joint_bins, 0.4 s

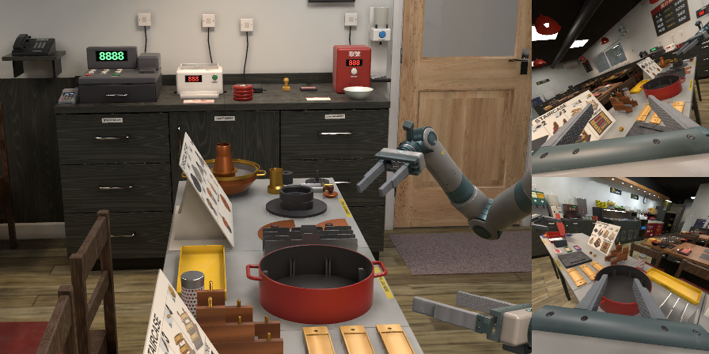R joints 22 47 10 126 -81 75 -16, 536 -257 246, 46 82 -33, 86 -50 -5, 59. L joints -33 36 72 137 118 -60 134, 360 443 266, 84 -53 -7, -53 -81 -25, 128. Torso joints 580. Base. Camera 398 1655 829, 21 -94 -28, -98 -21 0

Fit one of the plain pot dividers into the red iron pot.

130 138 115 122 76 125 165 88 128 128 128 128 128 128 128 255 128 128 128 128
